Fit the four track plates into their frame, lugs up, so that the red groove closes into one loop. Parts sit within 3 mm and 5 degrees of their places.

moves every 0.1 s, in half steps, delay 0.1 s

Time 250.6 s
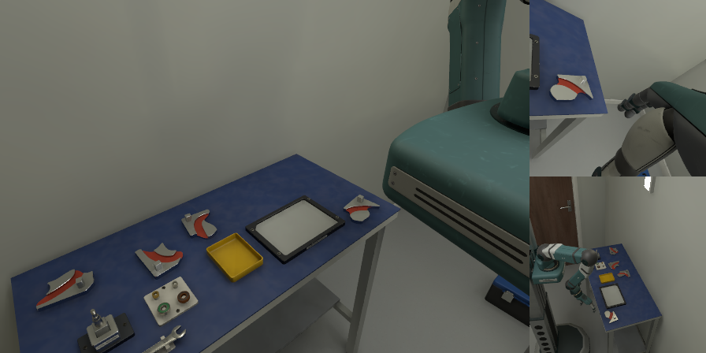C533 R589621404500600500513500599096t515488623i521606624m504606625e595490417

hold
B500500505
B500500519
B500500538
B500500552
R498500498 B500500560
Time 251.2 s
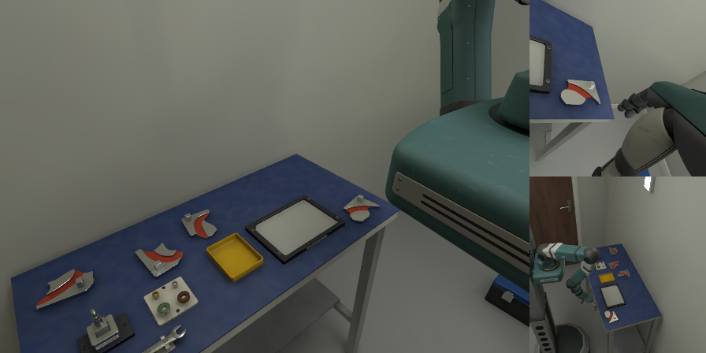C533 R583621404499600500505500600096t515488623i521606624m504606625e589490417

B500500561
B500500555
B500500543
B500500526
hold
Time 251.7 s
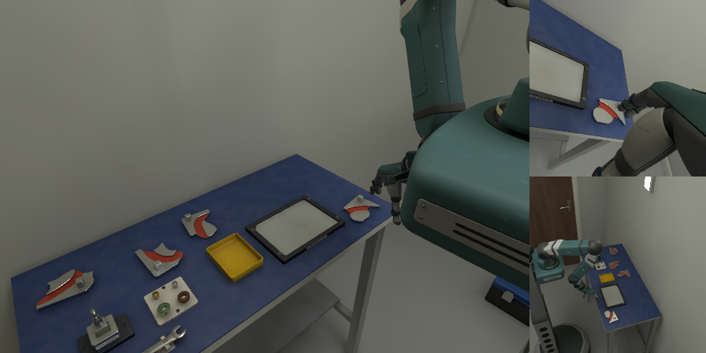C533 R567621400500600500485500599096t515488623i521606624m504606625e570490414

R502500502
hold
hold
hold
hold
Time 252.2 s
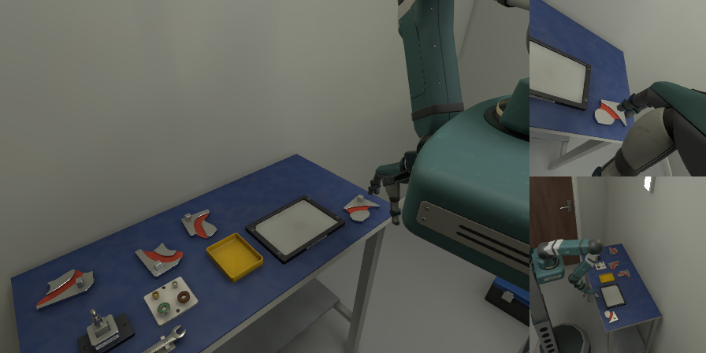C533 R567621400500600500485500599096t515488623i521606624m504606625e569490414

Ri498500500m500487500
Ri496500500m500461491
Ri495500500m501444468
Rm502455454
Ri498500500m502479461
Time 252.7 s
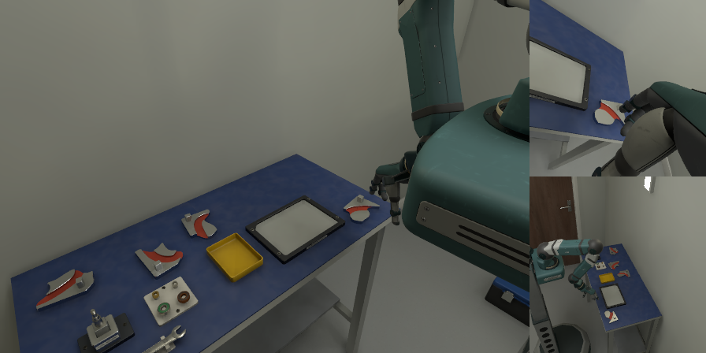C533 R567621400500600500485500599077t515488623i517605624m505555604e569490414

hold
hold
hold
R496494502498498500500t500509501i500491501
R494494503t500511501i500489501
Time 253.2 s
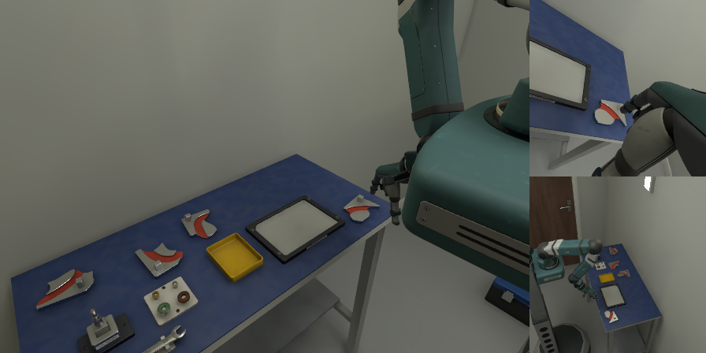C533 R567621400500600500485500599071t515488623i516605624m506544575e569490414

Rt500514501i500485501
Rt500512500i500487500
Rt500513500i500487500
Rt500513500i500488500
Rt500512500i500488500
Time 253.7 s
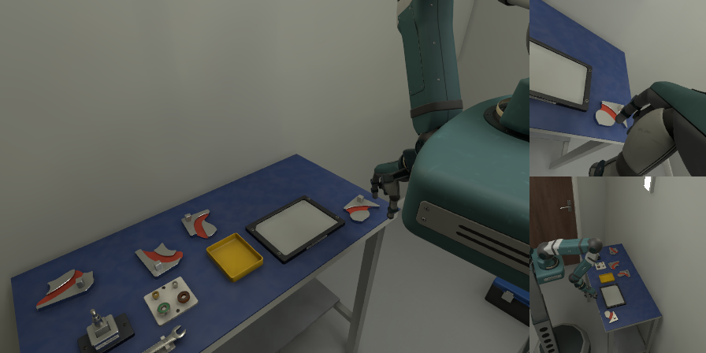C533 R566620401500600499484501599042t515507624i516584625m506544575e568489413

Rt500510500i500495500
Rt500507500i500495500
R492500503500498500500t500502499i500494499m500500499
R478500506500494502500t500499500i500499500
R453500511498486502500t500505499i500495499
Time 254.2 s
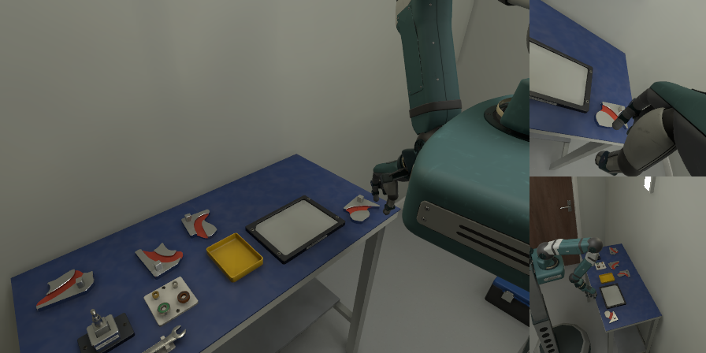C533 R565620401499600499483501599022t515521624i516571625m506544574e568488413

R425498515494480503500t500500501i500501500
R401496516494476505500t500505499i500495499
R387494513494474505500t500500501i500502501
R380488510492474505500
R378482504492476505500
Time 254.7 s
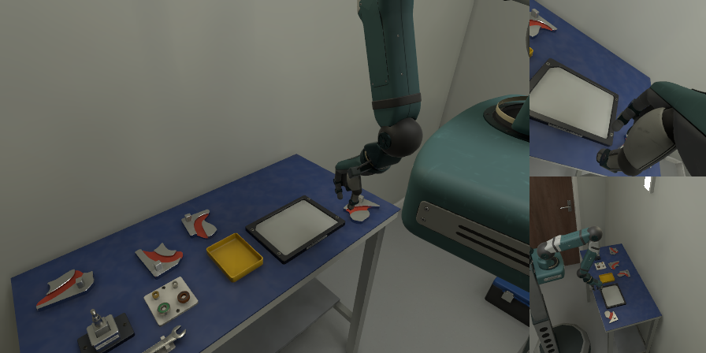C533 R542619405497600494463504593019t515523624i516570625m506544574e550482405

R377478498492478505500t500499500i499501500
R379472494490480503500
R380466490490482503500
R382460485492484503500
R384454481492486503500
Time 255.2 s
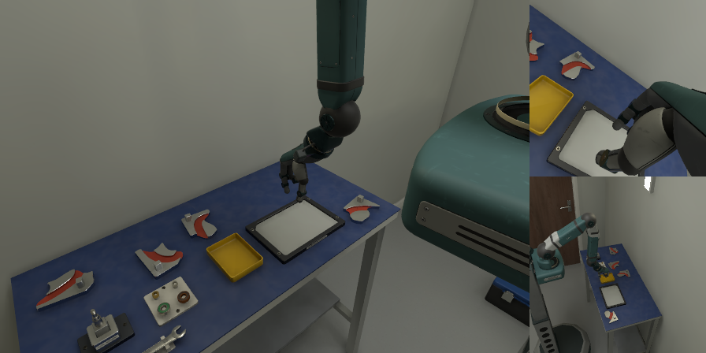C533 R513613404496599486447510584021t515522625i515572625m506544574e534470388

R385452479492488503500
R387450479492490501500
R387446479492490501500
R389446477492492501500
R389446477492492501500
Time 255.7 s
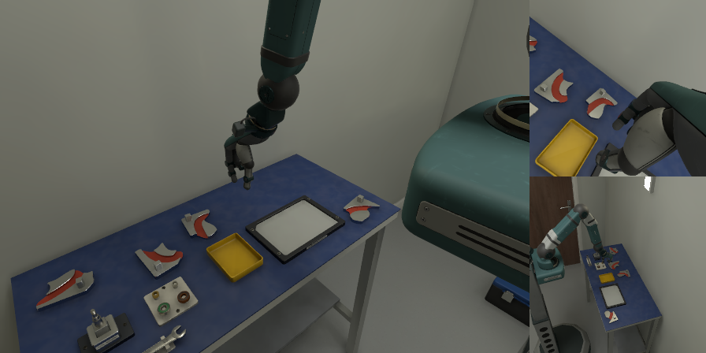C533 R479598398498598478437516576021t515522625i515572625m506544574e528461373

R389448477492494499500
R387450477492496499500
R385456477492496499500
R385462479494498499500
R390470483494498501500
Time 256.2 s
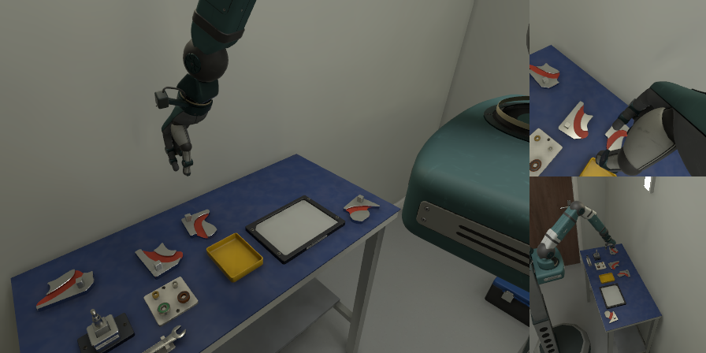C533 R449585392501596471434522572021t515522625i515572625m506544574e522461364

R396478486494500501500
R419488490
R447496493498500500500
R476498496498500500500
R492498499
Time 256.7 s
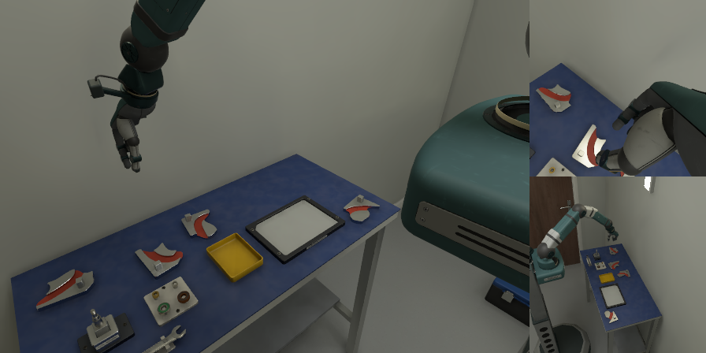C533 R428581389502594467434526570021t515522625i515572625m506544574e514471362

hold
hold
hold
R502502500
R502510500e500510500
R500520500e500520500
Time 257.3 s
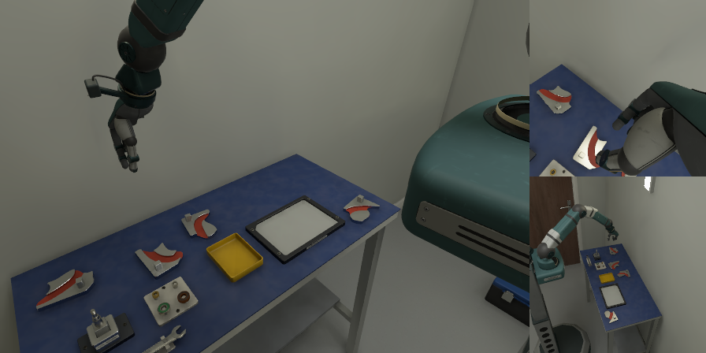C533 R427581389501594467434526571021t515522625i515572625m506544574e513471361

R500528500e500530500
R500536502e500536500
R500544502e498542500
R500548500e496544502
R500544500e498542500
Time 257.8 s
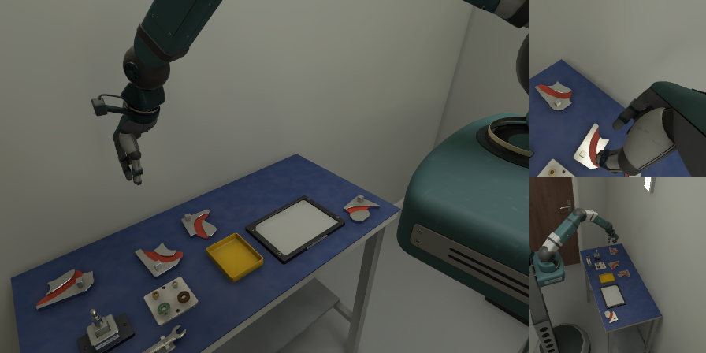C533 R427590389501594467434526571021t515522625i515572625m506544574e513480362

R500540500e500540500
R502538500e502538500
R502540500e500540500
R500540500e500542500
R500542500e500542500
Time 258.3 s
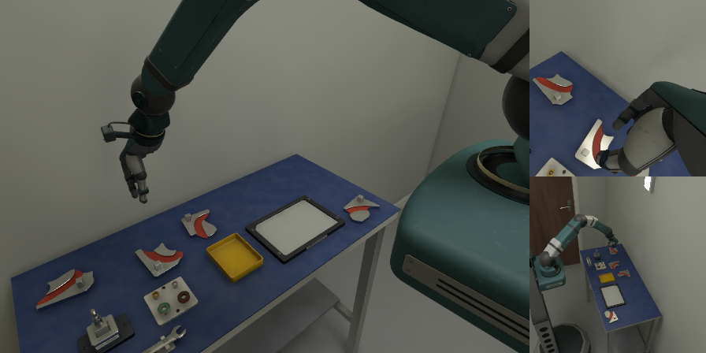C533 R427601389501594467434526571021t515522625i515572625m506544574e513491362

R500540500e500540500
R500538500e500538500
R500536500e500538500
R500540500e500540500
R500540500e500540500
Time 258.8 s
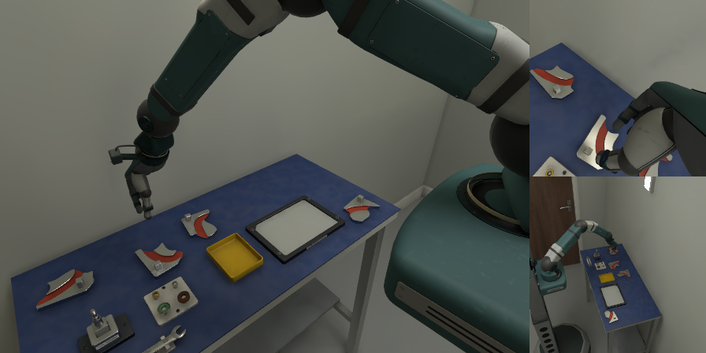C533 R427612389501594467434526571021t515522625i515572625m506544574e513502362

R500538502e500538500
R500536502e500536500
R502536500e500536500
R502536500e502536500
R500538500e502538500
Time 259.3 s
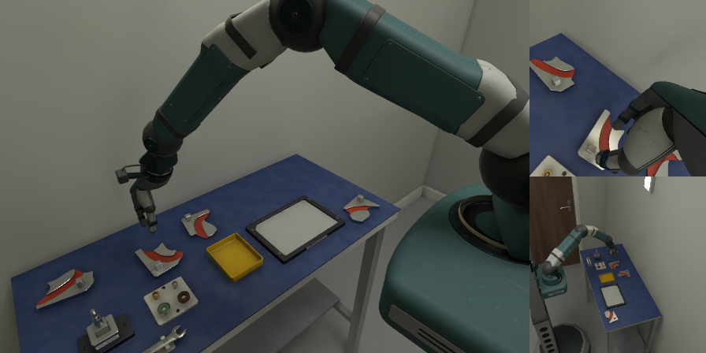C533 R427623389501594467434526571021t515522625i515572625m506544574e513512362

R500538500e500540500
R500540500e500542500
R500544500e500544500
R500544500e500544500
R500542500e500542500
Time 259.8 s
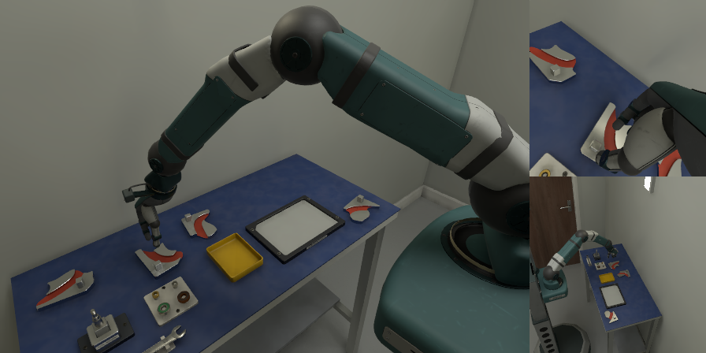C533 R427634389501594467434526571021t515522625i515572625m506544574e513524362

R500540500e500540500
R500534500e502536500
R500526500e504532500
R502518500e504522500
hold
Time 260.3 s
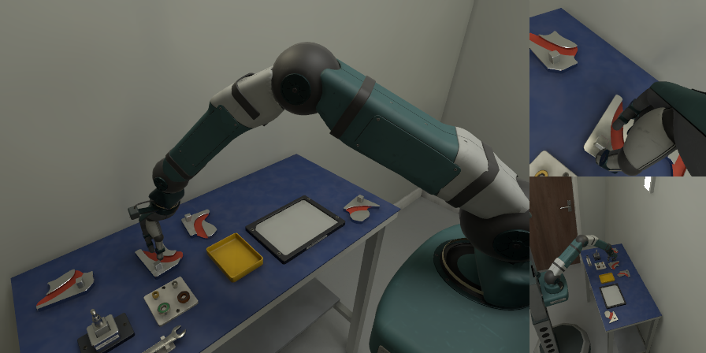C533 R427644389501594467434526571021t515522625i515572625m506544574e513534361

R500502502
hold
hold
hold
R500516498t500505500i500496500
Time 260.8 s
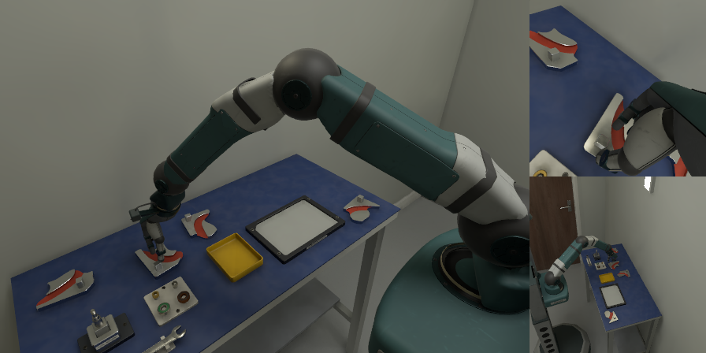C533 R427645389501594467434526571021t515522625i515572625m506544574e513535362

R498530496t500506500i500494500
R498536498500502500500t500506500
R500532498t500506500i500494500
R500520500t500505500i501494500
R500512500500500500500t500505500i501494500
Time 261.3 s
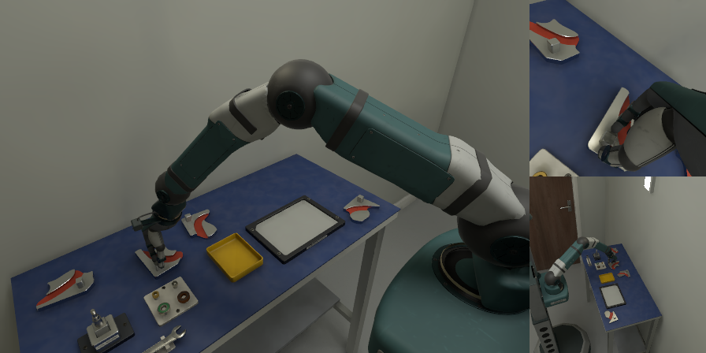C533 R427651389501594466435526571011t515529625i515565626m506544574e511539362

Rt500505500i501494500
Rt500505500i500498500
Rt500502499i500498499
Rt500508497i501491497m500500499
Rt501515494i503483494m500500497
Rt502521492i504478491
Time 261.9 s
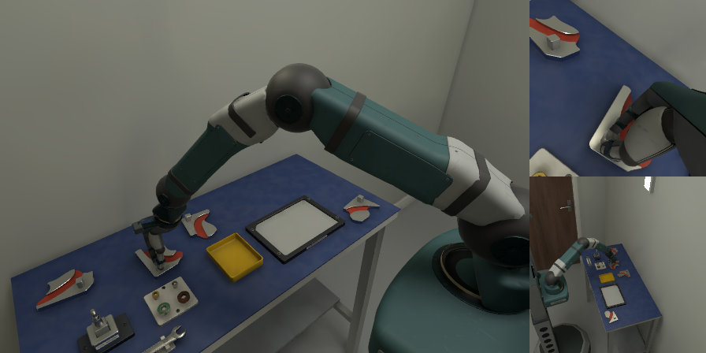C533 R427653389501594466435526571003t515534624i516560626m506544574e511540362

Rm500500497
Rm500500497
Rm500500497
Rm500500497
R500498498
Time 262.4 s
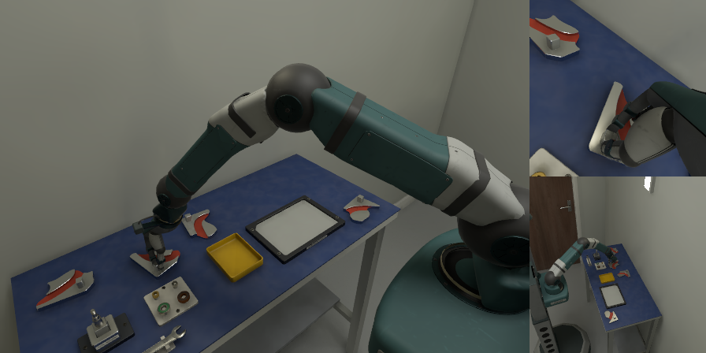C533 R427653389501594466435526571001t515535624i520558625m506544569e511540362

R500494498t503520492m500500497
R500484498
R500474500502496500500m500500497
R504468500507480493500
R510464501513460485500t504518493m500501498
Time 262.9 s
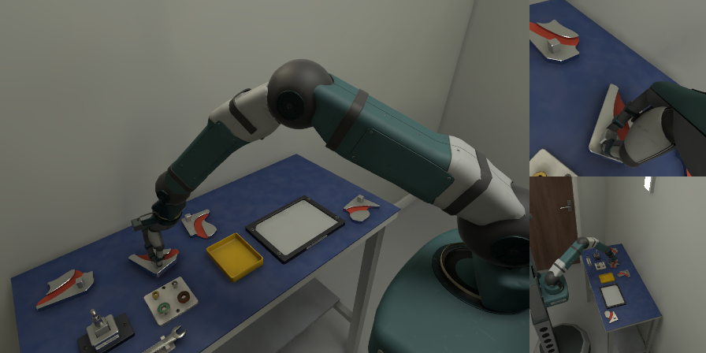C533 R427650389501594467434525570000t515537623i520559626m507544565e512538362

R513472505518442480500
R513482509520432478500
R511488511520428478500
R509490513518426478500
R509490513516426478500t506517494i500478490
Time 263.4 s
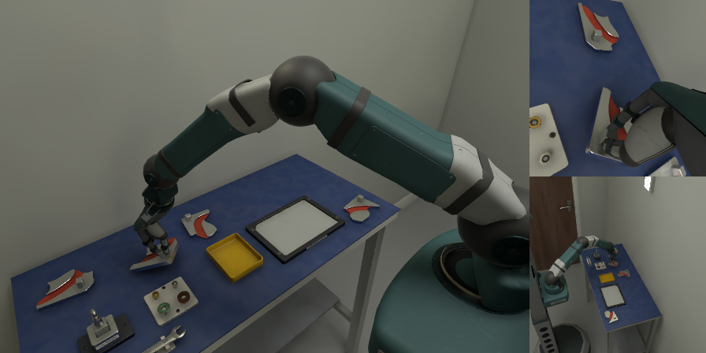C533 R431644391530595491410531532000t515538623i520559626m507545563e512538362

R508492515514424481500
R504494516512424481500i502479491
R502492516510424483500
R499492514510424483500
R497494514508422483500t500518493i498478490
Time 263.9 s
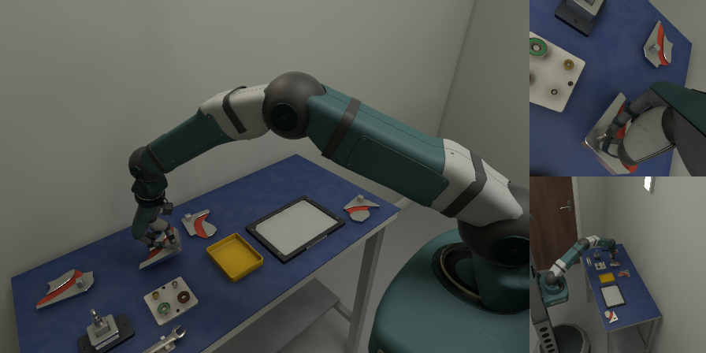C533 R433642397539587530416547473000t520536624i522559626m507545563e509544363

R494496517506422483500
R492494517504422483500
R491494515502422484500t504519493
R489496513501422486500
R487502511499422486500
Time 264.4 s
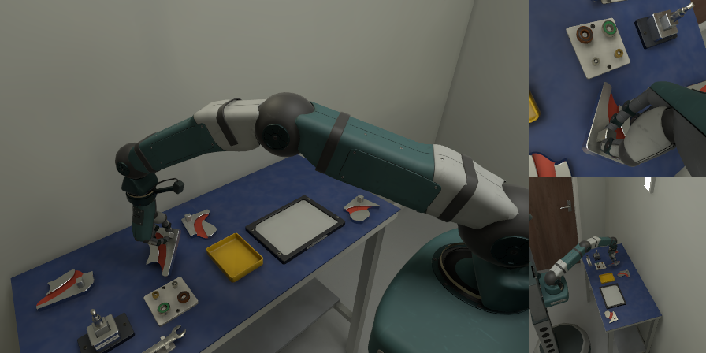C533 R430640402518580557463560429000t517537624i523558626m507545563e506552363

R487508511497430488500
R493528515497458492500t506518493
R502546520
R506550522500502500500
R506542518t506522491
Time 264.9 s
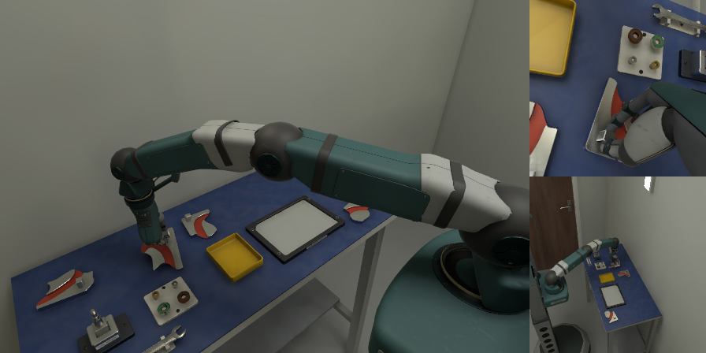C533 R427646406497580560505560420002t517534625i522556625m507545563e504565365

R505528512t507524491i497484493
R503518508500502502500
Rt509527490i499487494
R498506502t511529490i501490497
hold
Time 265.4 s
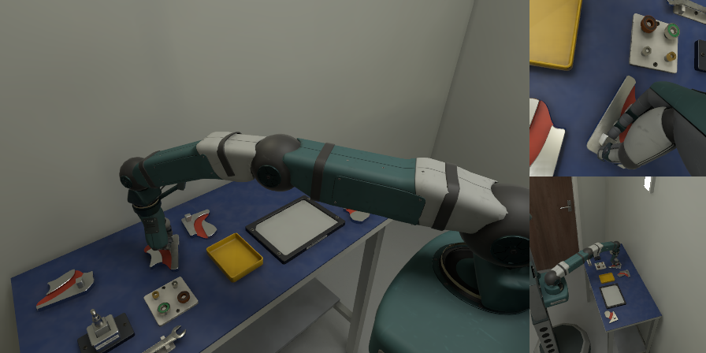C533 R429652409498580560504560420006t515528626i517553624m507545563e503570367

hold
Rt503519494i501489496
Rt498501500i501496498
R500508504t495489502i500502500
Rt495488502i499504500
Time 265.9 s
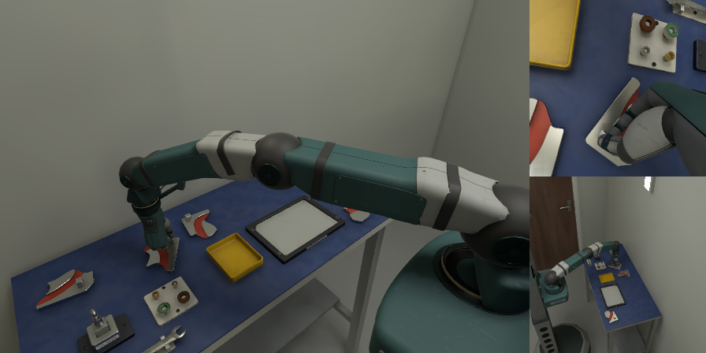C533 R428652409497580560503560420000t523538624i516555625m507545563e504569367

Rt496488501i499507500
Rt496485500i499515501m500499505
Rt496488499m500499504
Rt497496499i499513501m500499507
Rt499502499i499512501
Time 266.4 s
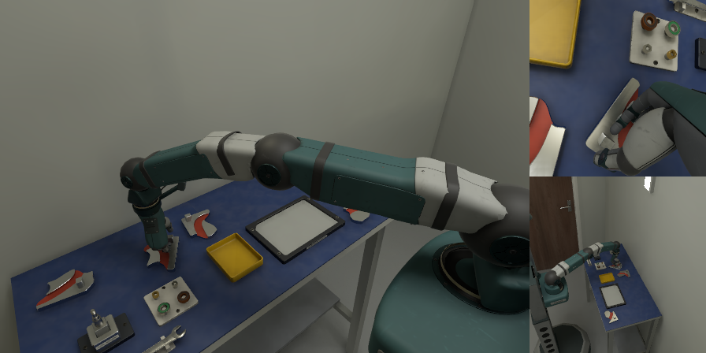C533 R428652409497580560503560420020t516518625i516563624m507544566e504569367

R500504498t500504500i499513502m500501504
Ri499514502m500500502
Ri499515502m500500502
R500502498i498516502m500500502
R500492498i498517502m500500502
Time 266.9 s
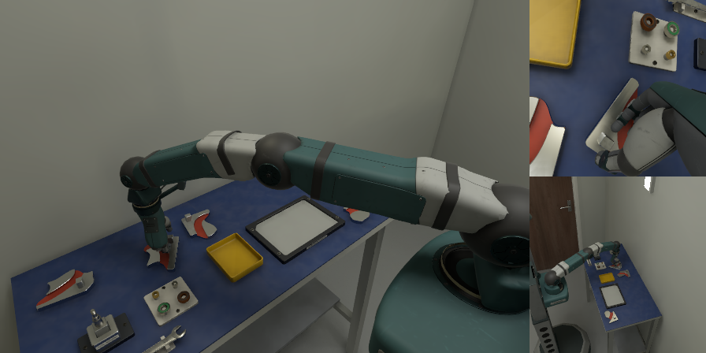C533 R428652409497580560503560420019t516521625i516566624m507544572e504569367

R500478498500504500500i498517502
R500460498503520508500i498514501
R498448500506540518500
R498460500507564529500i500493500
R498486502504582540500i501489499
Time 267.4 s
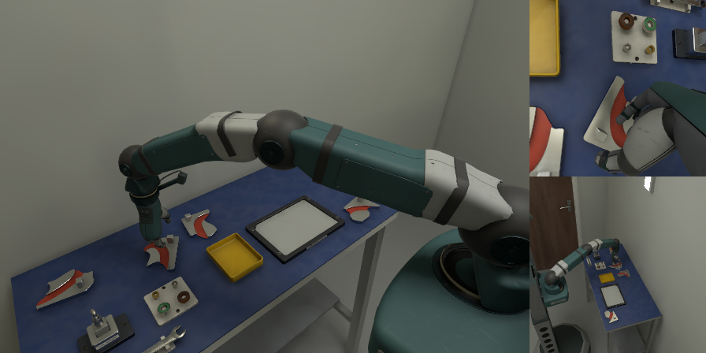C533 R428643409503578562480562424028t516521625i514584626m507544574e505559366

R498498502498590544500i501490499
R498498502493590547500
R498498502487586552500
R500498504483582552500
R502500504481572550500
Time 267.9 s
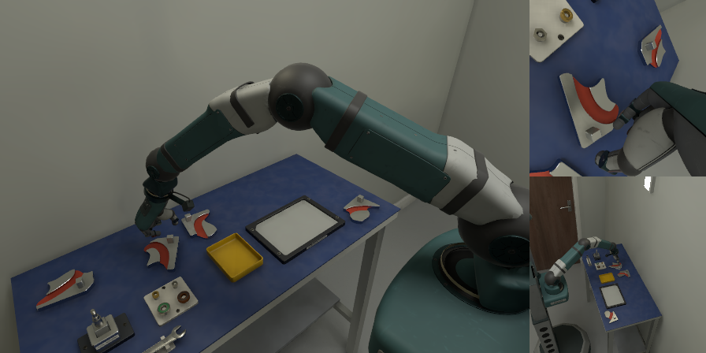C533 R428643410515587548411533469022t515521625i515573625m507544574e512541365

R504506502482558542500
R502512500488532525500
R500516500
R500512498
R500504498500500500500
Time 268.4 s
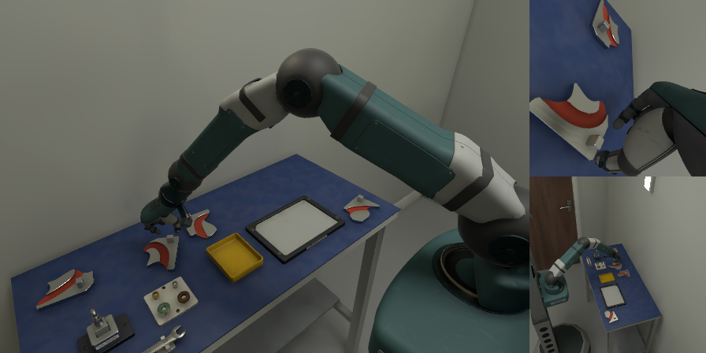C533 R428645410507594533400507500022t515521625i515573625m507544574e515536366

hold
hold
R500504504508492501500t499505500i500495500
R501510508514484501500
R503516508514484501500t500505500i500495500
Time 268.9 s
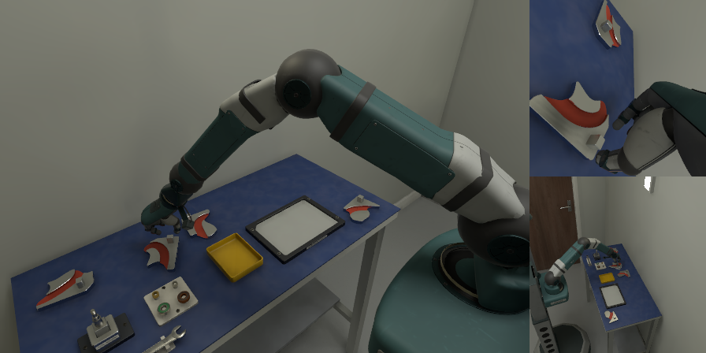C533 R428646410505593537400507497019t515523625i515571625m507544574e515536366

R503522506512488501500t500505500i500495500
R502526504508492501500t500505500i500495500
R500526502t500505500i500495500
R500520500t500505500i500495500
R500512500t500505500i501495500
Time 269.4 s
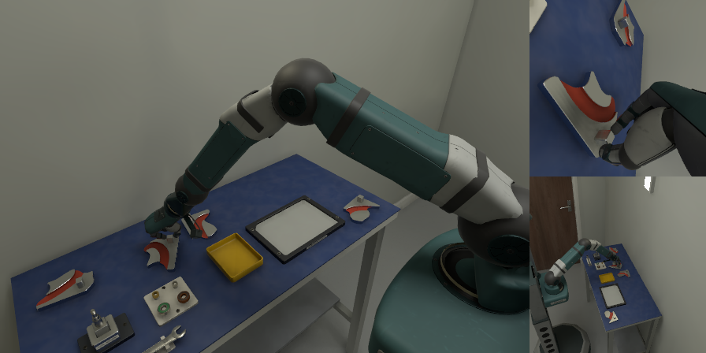C533 R429652412501590544401507489007t515531625i515563626m507544574e513540367

Rt500505500i501494500
Rt501505498i501494498
Rt502517493i503483493m500500498
Rt503528488i505473487m500500497
R502500502t504531486i506471486m500500497
R500500500m500500497
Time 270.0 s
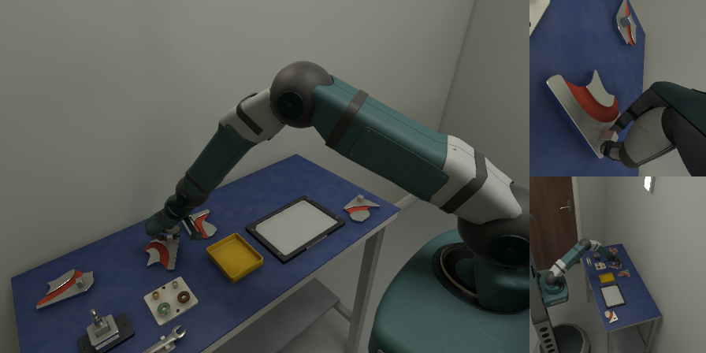C533 R429653412501590544401507489002t515534624i516559625m507544571e513541367

Ri506471486m500500497
R500498500m500500497
Rm500500497
R500494500
R500484500m500500497
R504472502
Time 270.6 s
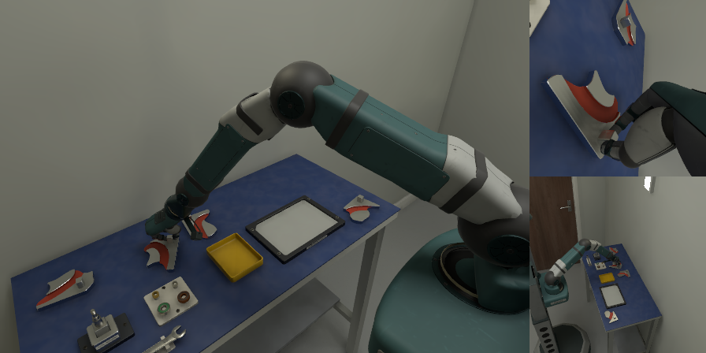C533 R428653412501590544401507489002t515535624i516559625m507544567e513541367

R525456506498504500500m500500497
R551446509498508500500
R580452512496514502500
R600468514494520505500
R610480517492522503500
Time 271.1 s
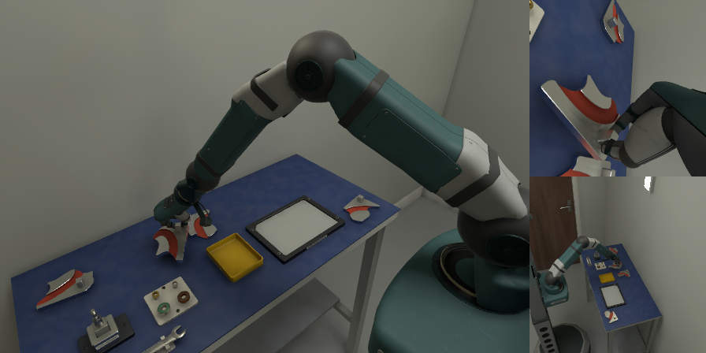C533 R439642413503590543400505495002t515535624i516560625m507544563e520529366

R610484519492522503500
R610488519494524505500
R613490521494524505500
R613492521494526503500
R613492521492528503500
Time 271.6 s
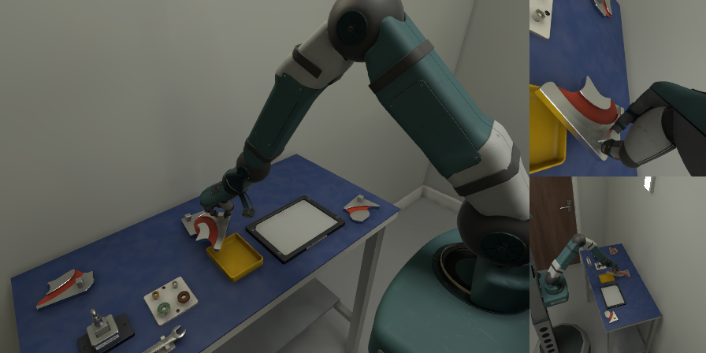C533 R468638418507593537401501516002t515535624i516560625m507544563e535516367

R613494521494528505500
R613496521494528505500
R613496521494530505500
R610498519494530505500
R610500519496532504500
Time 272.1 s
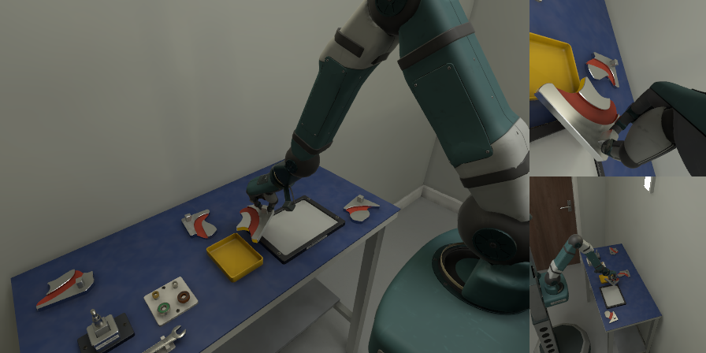C533 R498637422511595529409498542002t515535624i516560625m507544563e548508369

R611502521496532504500
R611502521496534504500
R609504522496534504500
R602506520496534504500
R592508517498530504500
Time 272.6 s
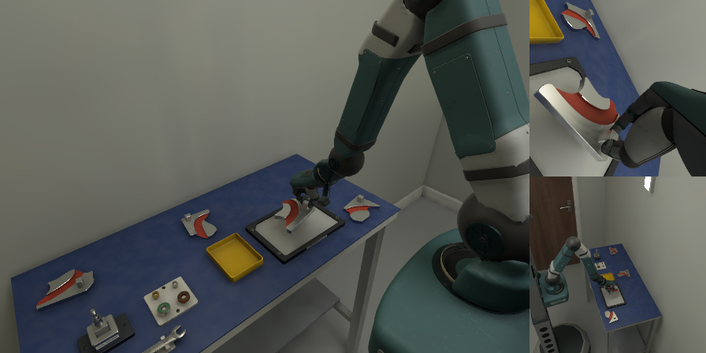C533 R527638427514597522426496567001t515535624i516560625m507544563e559505371

R568510513500522504500
R541510510500514502500
R521506506i506469485m500501499
hold
hold
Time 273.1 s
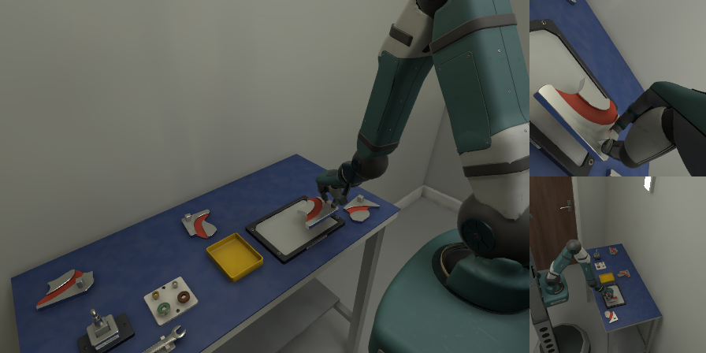C533 R542640429515597518439495579002t515535624i516560625m507544563e565506375

R502500500
R500500500
R492504499500500502500
R488510497502498504500
R490520497
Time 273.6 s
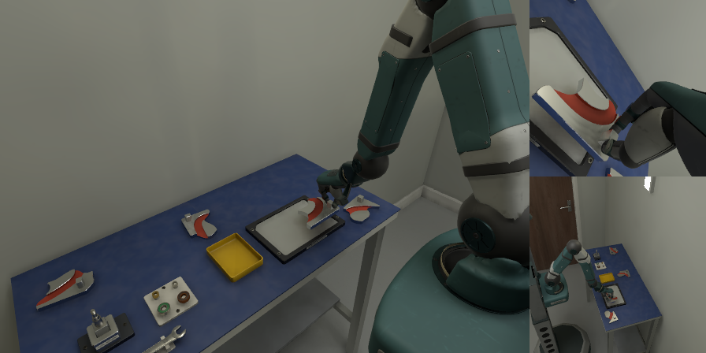C533 R542641429515597518439494579002t515535624i516560626m507545562e564506376

R496528498
R498530500
R498528500
R498524502494500499500
R498520504485500495500
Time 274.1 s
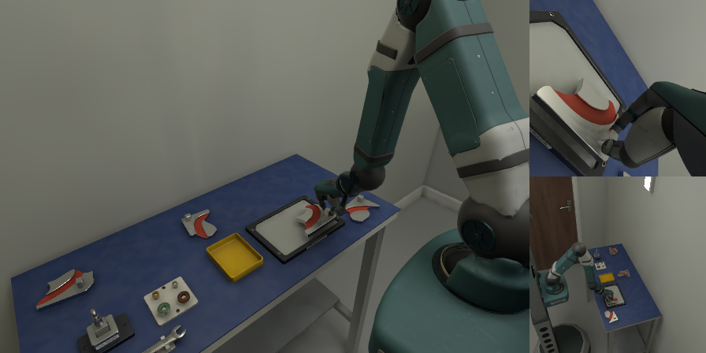C533 R541648429514597519438493578002t515535624i516560626m507545562e561512383

R503510506483498492500
R505500506485496491500
R506498501493494493500
R508500499499492494500
R508500497502494496500
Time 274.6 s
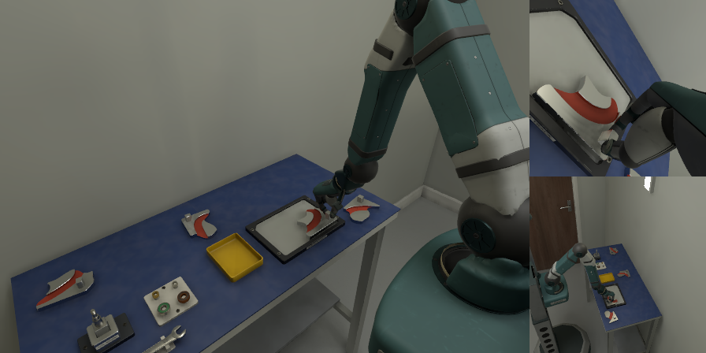C533 R542651430521597509436506577002t515535624i516560625m507545562e561512383

R508500497502494496500
R506502497
R506502497
R504504498498502500500
R504504500498504502500
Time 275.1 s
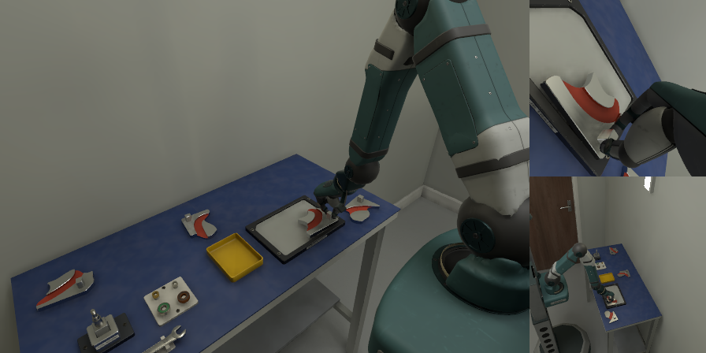C533 R543651430523597512433507574002t517535624i516560625m507545562e562512383

R504504500498504502500
hold
hold
Rt501515495i502484494
Rt500501500i500499500
Rt500498500i500502500
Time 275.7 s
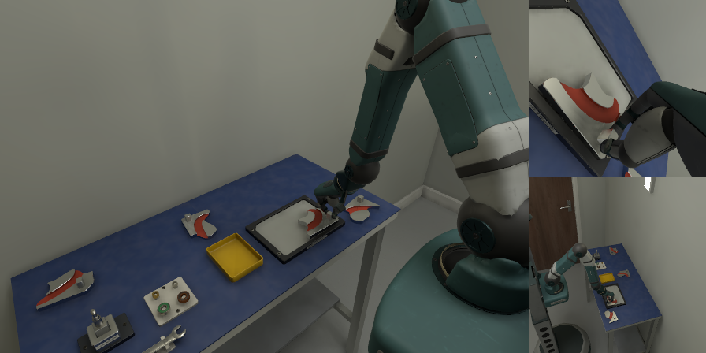C533 R543651430522597511435506576002t517535624i516560626m507545562e562512383

Rt500496500i500504500
Rt499489500i500509499m500500502
Rt499490500i500509499m500499507
R500500498i500506500m499500507
Rt499498500i500501500m499500506
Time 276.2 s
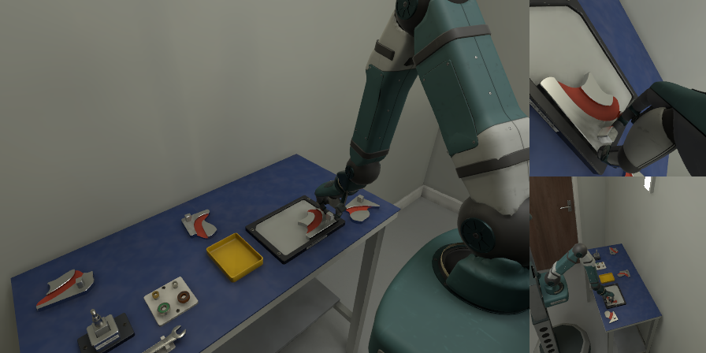C533 R543651430522597510435507576016t516525624i516569625m507544565e562512384

R500494500m500500505
R500480500m500500502
R484466502498500502500m500500502
R456456504494498505500m500500502
R426460507493498507500
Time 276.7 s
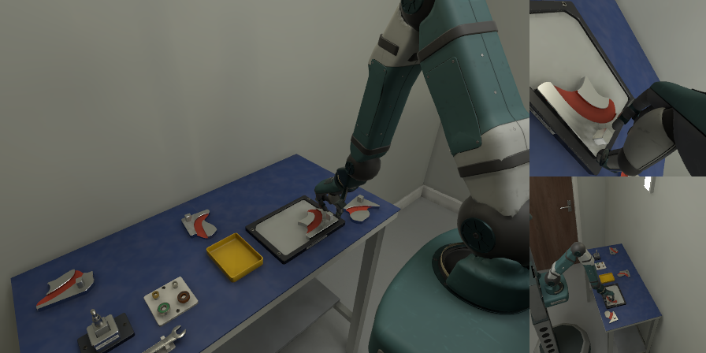C533 R542647430521597510435507576019t515523624i516571625m506544572e562510380

R400472508489498509500
R386484507487500511500
R382490508487502511500
R380492508487504509500
R378492506487504509500
